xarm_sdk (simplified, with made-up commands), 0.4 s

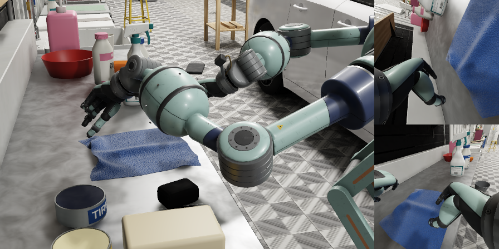R 535 252 996, 32 57 -76, 87 -49 0, 28, tips 15 17 124, 15 76 125, 6 44 74, -10 40 66. L 678 435 1000, 40 52 -76, -80 60 -1, 35, tips 15 -12 124, 15 -81 125, 6 -43 74, -10 -40 66. Camera -75 1180 1419, 50 -78 -37, -85 -53 -1
right.set_servo_cartesian([534.8, 251.8, 995.6, -179.8, -40.5, 60.2])
right.set_gripper_position(245)
right.move_thumb(14.8, 17.4, 124.4)
right.move_index(15.2, 76.3, 125.1)
right.move_middle(6.3, 43.7, 74.5)
right.move_ring(-10.1, 40.5, 65.6)
left.set_servo_cartesian([677.9, 434.9, 1000.3, -179.3, 40.5, -126.3])
left.set_gripper_position(311)
left.move_thumb(14.9, -12.2, 124.0)
left.move_index(14.7, -81.0, 125.3)
left.move_middle(6.4, -43.5, 74.1)
left.move_ring(-9.9, -39.8, 66.0)

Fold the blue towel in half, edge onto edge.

right.set_servo_cartesian([539.1, 248.8, 990.6, -180.1, -39.8, 59.4])
right.set_gripper_position(266)
right.move_thumb(14.8, 14.3, 124.4)
right.move_index(15.2, 79.3, 125.1)
right.move_middle(6.3, 43.7, 74.6)
right.move_ring(-10.2, 40.4, 65.3)
left.set_servo_cartesian([681.0, 431.0, 995.1, -179.3, 38.9, -126.4])
left.set_gripper_position(335)
left.move_thumb(14.8, -9.2, 124.0)
left.move_index(14.7, -85.0, 125.3)
left.move_middle(6.4, -43.4, 74.7)
left.move_ring(-9.9, -39.8, 66.1)
